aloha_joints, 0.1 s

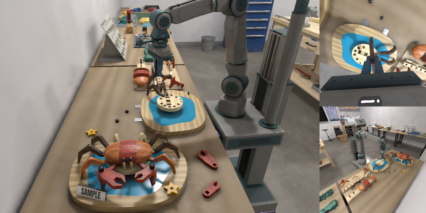R joints 39 5 55 100 -7 76 -6, 467 81 195, 3 -3 -100, 40 -91 4, 10. Torso joints 392. Base. Camera 594 1050 593, -12 -86 -50, -99 14 0
[0.677, 0.093, 0.956, 1.743, -0.117, 1.322, -0.113, 0.09, 0.392, 0.000, 0.000, 0.000]

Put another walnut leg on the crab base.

[0.592, 0.167, 1.003, 1.690, -0.169, 1.346, -0.134, 0.00, 0.392, 0.000, 0.000, 0.000]
